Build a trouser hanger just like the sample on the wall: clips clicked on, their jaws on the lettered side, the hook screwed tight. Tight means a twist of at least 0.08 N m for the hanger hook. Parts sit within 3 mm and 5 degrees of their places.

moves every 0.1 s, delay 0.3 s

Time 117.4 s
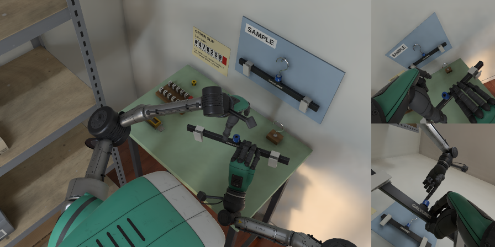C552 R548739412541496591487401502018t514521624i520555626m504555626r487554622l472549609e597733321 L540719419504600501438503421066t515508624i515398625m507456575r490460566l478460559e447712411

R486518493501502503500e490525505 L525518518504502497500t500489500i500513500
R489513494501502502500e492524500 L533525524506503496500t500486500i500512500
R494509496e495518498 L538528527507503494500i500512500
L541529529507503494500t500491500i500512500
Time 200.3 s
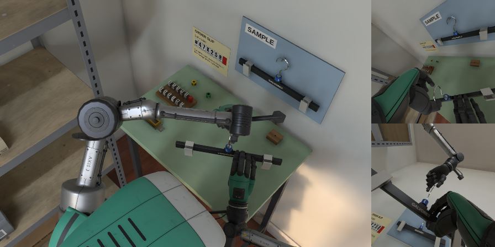C552 R544748409518495598494400496019t515526624i520559626m504559626r487558622l473555609e599743313 L536720412500600502522501402022t515479625i515427626m506456574r491460566l479461560e455672387

L498499500500546501500t501492497i502512497m500500499r499500499l500500499e459493514
L498499500500548501500t500498500i500501500m499500500r499500500l501500500e457498516
L500499500500549501500t500501500e457505518
L501499500500549501500t500497500i500502500e457512521
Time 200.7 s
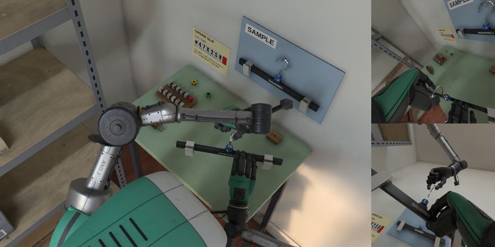C552 R544748409518495598494400496019t515526624i520559626m504559626r487558622l473555609e599743313 L536720412499600503543503410009t515471625i515437626m506456574r491460566l479461560e461673385

L500499500500549501500t500490497i501509497m501500497r500500497l500500498e460517521
L499499500500545501500t500491498i501507498e466520520
Rt502527491r501494497 L499500500500535500500t500496499i501502499m501500497l501500497e476518516
L500499500500525500500t500501500i500499500m500500497r500500497l501500497
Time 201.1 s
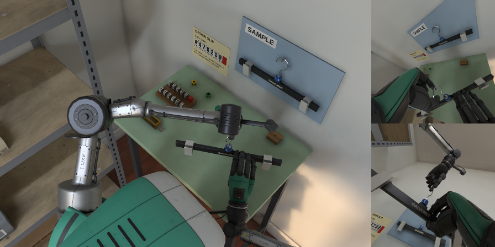C552 R544748409518495598494400496018t515526624i520560626m504560626r487558622l473555609e599743313 L536720412499600503475503403006t516468624i516439625m506456574r490460566l479461559e444674392

L501499499500520500500t499502501i500499501m500500497
L501500500499519500500t498503501i499497501r500499499l500499499
Rt501527491r501496498 L500500500499519500500t498503501
L499500500500520500500m500500501r500499501l500499501
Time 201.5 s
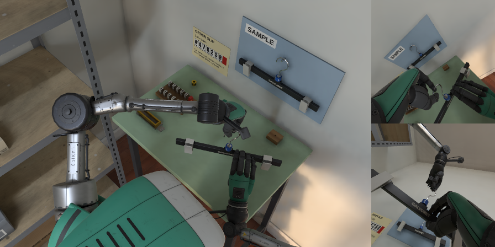C552 R544747409518495598494400496018t515526624i520560626m504559626r487558621l473555609e599743313 L536719412500600504430502429000t517463623i516443624m507456571r490460562l479461556e433681399

L499500500500520500500i500498500m500500502r500499502l500500502
L500499500500519501500t498502500m500500503r500500502
Rt500527491r500497499 L500499500500519501500r500500502e499509504
L500500499500519501500e500509504
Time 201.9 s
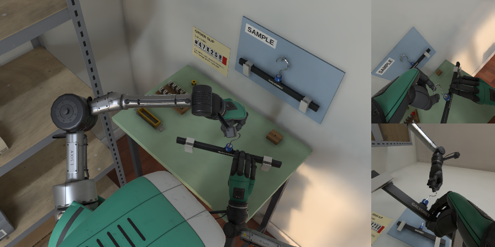C552 R544748409518495598494400496018t515526624i520560626m504559626r488558621l473555609e599743313 L536719412500600503413502451002t517465624i516440625m507456569r490460561l479460556e430686402

L500500499499520500500r500500501l500500501e501511506
L500499499499518500500m500500501
L499500500500510500500
hold
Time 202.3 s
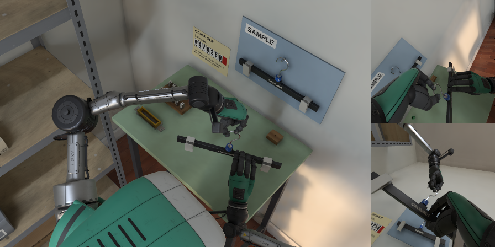C552 R544748409518495598494400496018t515526624i520560626m504559626r488558620l473555609e599744313 L536720412500600504403501476003t518466624i515439625m507456572r490459564l479460557e430691404

L500500499500501500500t496502500r500500501
hold
hold
L500499500500497500500
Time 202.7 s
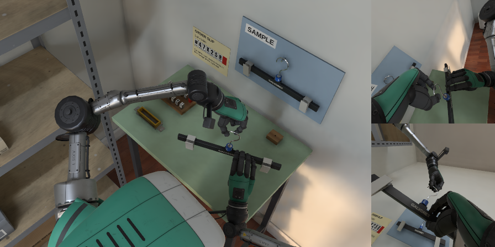C552 R544748409518495598494400496019t515526624i520560626m504559626r488557620l473555609e598743313 L536719412500600503400501492003t519466624i515439625m507456572r490460564l478460558e430693406

L500499500500492500500t496503501i500498500m499500501l501501501
L500500499500486500500t496508501i500494500
L500499499500481500500t496505500i499496500m500500502r500500501
L500497499500480499500t497509500i499492500l500500501
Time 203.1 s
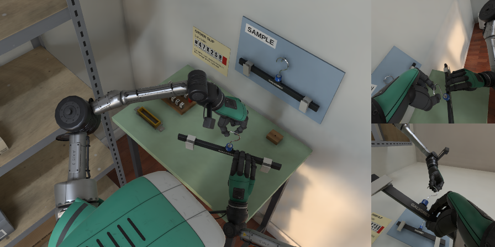C552 R544748409518495598494400496019t515526624i520560626m504559626r488558620l473555609e598743313 L536719412500600503400500491004t519466624i515439625m507456572r490460565l478460558e430693406

L500494499501482499500t499512500i500488500e500485491
L499487499501488500500t500513500i500487500e502485491
L497479500500493500500
L489475501
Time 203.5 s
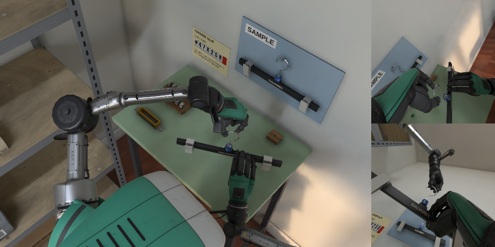C552 R544748409518495598494400496019t514526624i520560626m504560626r488559621l473555609e599743313 L536719412500600503406501467013t515473624i515434625m506456574r490460566l479461559e430689404

L479479503
R499501500497501502500 L467486506
R498503501494502504500 L460493508
R496506501488504507500 L458498509e465509496
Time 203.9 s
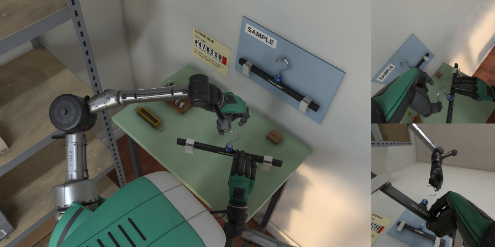C552 R544748409518495598494400496019t514526624i520560626m504560626r488559621l473555609e599743313 L534712412500600503410501456031t515485624i515421625m507456575r490460566l479461560e429685401

R494508502483505509500 L462499509
R494510502479506512500 L472499506
R495510503477507513500e496500507 L482499504
R495511503476507514500e495498511 L492500502
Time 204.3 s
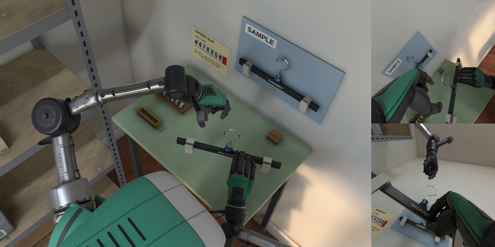C552 R543749409521505598500400505019t514526624i520560626m504560626r488559621l473555609e599744313 L519708415501600503410502456032t515485624i515421625m507456575r490460566l479461560e417688400

R494510503476507514500e494498514
R494512504475507514500e493500515
R495512505475507514500e492499516
R496512504476507514500e492499516
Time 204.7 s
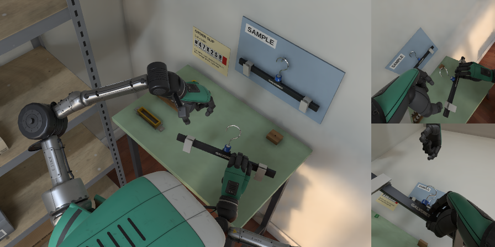C552 R541755410526539588519408535018t514526624i520560626m504560626r488559621l473555609e597744316 L511708417501600503410502456032t515485624i515421625m507456575r490460566l479461560e410691399

R498512503476507514500t502527491m500495498r500497499e491499516
R499512503475507513500e491500515
R499513504475507513500e490500515
R499514504476507514500e489501516
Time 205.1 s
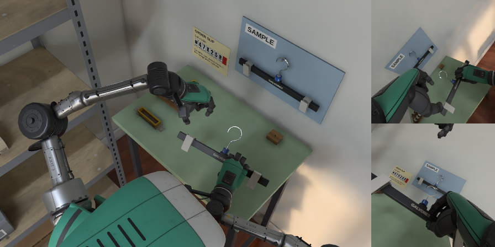C552 R539762411522572566540431561018t514526624i520560626m504560626r488559621l473555609e594744322 L511708417500600503410501456032t515485624i515421625m507456575r490460566l479461560e410690399

R499514504476507514500e489502515
R499514503478506513500e489503514
R499513503481505511500e489502511
R499512502487504507500
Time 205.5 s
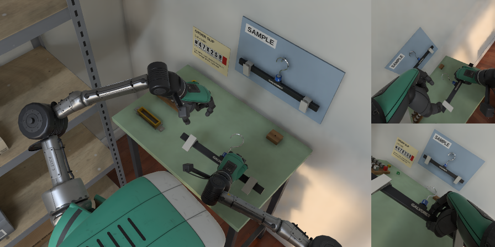C552 R538768411511593535557465574018t514526624i520560626m504560626r487559621l473555609e590744329 L511708417500600503410501456032t515485624i515421625m507456575r490460566l479461560e410691399

R499507501493502504500
R499504500497501502500 L499500499
R500501500
hold
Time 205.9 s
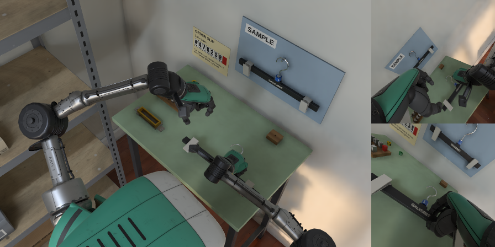C552 R537774412498600508566495575018t514527624i520560626m504560626r487559621l473555609e585745333 L511708417500600503410501456032t515485624i515421625m507456575r490460566l479461560e410690399

hold
hold
R500503500502500500500
R499508500503499501500
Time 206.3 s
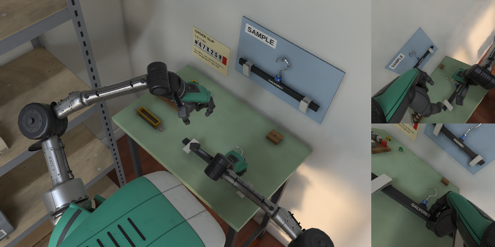C552 R537776412496600505567499574018t514527624i520560626m504560626r487559621l473555609e585746334 L511708417500600503410501456032t515485624i515421625m507456575r490460566l479461560e410691399

R499513500504499501500
R500515500503499501500
R500514499
R500511499t503527491m500494498
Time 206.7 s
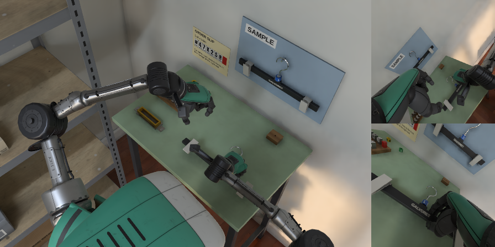C552 R537777412495600507566498575018t514527624i520560626m504560626r487559621l473555609e585747333 L510708417500600503410501456032t515485624i515421625m507456575r490460566l479461560e410691399

R500506500
hold
hold
hold
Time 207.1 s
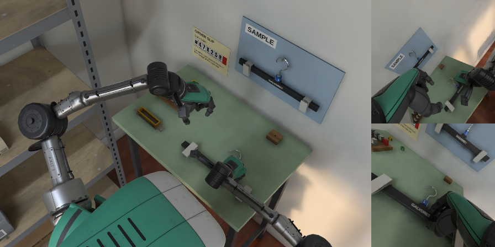C552 R537783412494599510566496575018t514527624i520560626m504560626r487559621l473555609e586750331 L511708417500600503410501456032t515485624i515421625m507456575r490460566l479461560e410691399

R499500499t501514497i500491498m500497499r500499500
Rt499500500i500499500m500499500r500500501
Rt500499500i500501500m500501500r500501500l500501500
R500499500t500499500i500501500m500502500r500502500l500502500
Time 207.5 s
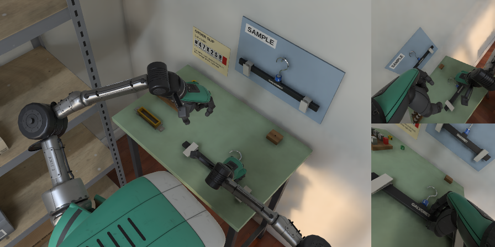C552 R537784412494599510566496575018t515527624i520560626m503559626r487559621l473555609e586750331 L511708417500600503410501456032t515485624i515421625m507456575r490460566l479461560e410690399

Rt500499499i500502499m500503499r500503499l500503500
Rt500498499i500503499m500503499r500503500l500504500
Rt500493500i500511499m500510500r500509500l500511500
Rt500490500i500514499m500514500r500514500l499516500
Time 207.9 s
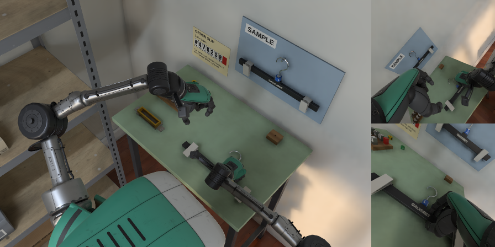C552 R537784412494599510566496575022t515524625i520562627m503561626r487560621l473555609e586750330 L511708417500600503410501456032t515485624i515421625m507456575r490460566l479461560e410690399

Rt500494501i501510500m501511500r500511500l500513500
Rt500499500r500507500l500511500
Rt500502500l500507500
hold
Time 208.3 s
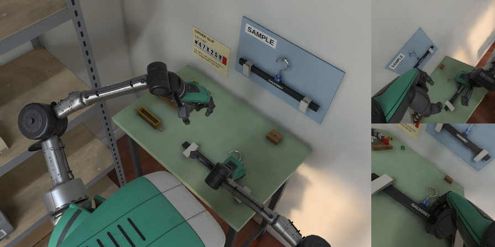C552 R537784412494599510566496575037t515518624i520571626m503570626r487569621l472566610e586750331 L511708417500600503410501456032t515485624i515421625m507456575r490460566l479461560e410691399

Rt500501500
Rt500501500
hold
hold
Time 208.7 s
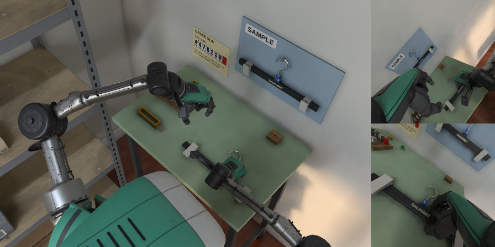C552 R537784412494599510566496575043t515518624i521576626m504576626r487575621l472578610e586750331 L511708417500600503410501456032t515485624i515421625m507456575r490460566l479461560e410691399

R500497500
R500493500
R500486498
R500479496e503490503
R501472492e505487502
R502467486e506487499
R503465480e508487496
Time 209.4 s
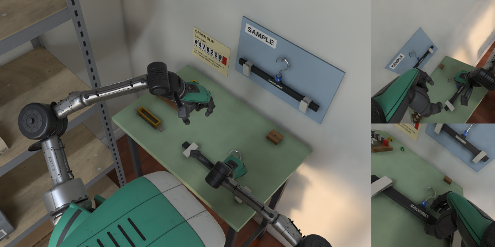C552 R537781412494599510566496575043t515518624i521576626m504576626r487575621l472578610e586749331 L511708417500600503410501456032t515485624i515421625m507456575r490460566l479461560e410691399

R503465476e509484494
R503470479e510479494
R502478485e509476495
R501488491e507482497
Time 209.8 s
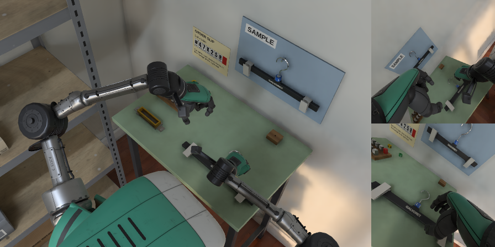C552 R537768407494599510566496575043t515518624i521576626m504576626r487575621l472578610e588744330 L511708417500600503410501456032t515485624i515421625m507456575r490460566l479461560e410691399

hold
hold
hold
hold
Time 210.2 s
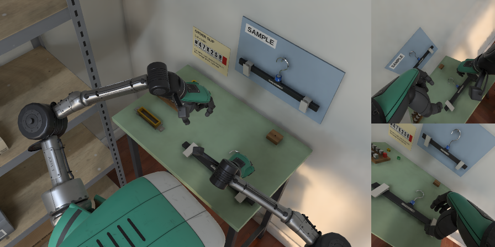C552 R538759400495599510566496575043t515518624i521576626m504576626r487575621l472578610e592736328 L510708417500600503410501456032t515485624i515421625m507456575r490460566l479461560e410691399

hold
hold
hold
hold
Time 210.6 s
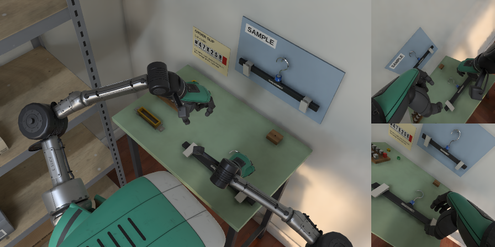C552 R538759400494599510566496575043t515518624i521576626m504576626r487575621l472578610e592735328 L511708417500600503410501456032t515485624i515421625m507456575r490460566l479461560e410691399

hold
hold
hold
hold
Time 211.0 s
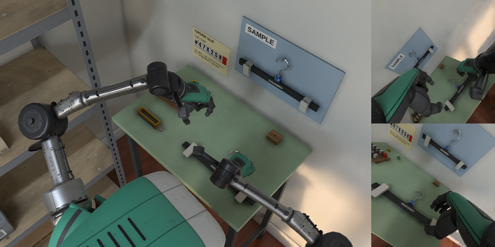C552 R538759400494599510566496575043t515518624i521576626m504576626r487575621l472578610e592735328 L511708417500600503410501456032t515485624i515421625m507456575r490460566l479461560e410691399

hold
hold
hold
hold
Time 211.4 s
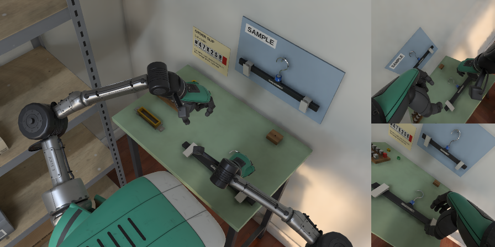C552 R538759400494599510566496575043t515518624i521576626m504576626r487575621l472578610e592735328 L511708417500600503410501456032t515485624i515421625m507456575r490460566l479461560e410691399

done
